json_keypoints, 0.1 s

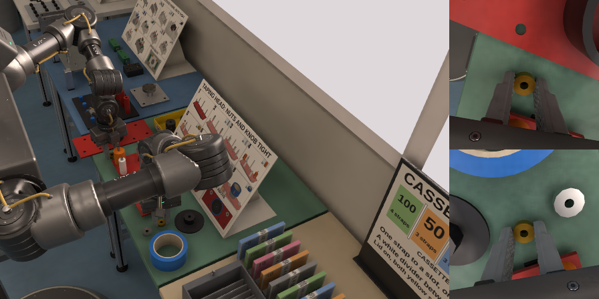R 415 -103 16, 0 0 -100, -98 18 0, 23. L 383 242 14, 0 0 -100, 98 17 0, 23. Camera 105 -903 1064, 40 63 -66, 87 -49 6
{"right": {"points": [415.7, -102.9, 136.4, 436.5, -106.6, 16.3, 394.4, -99.1, 16.5]}, "left": {"points": [382.9, 242.0, 134.1, 403.8, 245.7, 14.0, 361.7, 238.3, 14.1]}}

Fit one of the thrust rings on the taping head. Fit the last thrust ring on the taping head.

{"right": {"points": [414.4, -101.3, 158.8, 424.0, -102.5, 38.7, 404.1, -100.1, 38.8]}, "left": {"points": [383.1, 240.6, 155.9, 392.8, 242.2, 35.9, 373.0, 239.1, 35.9]}}
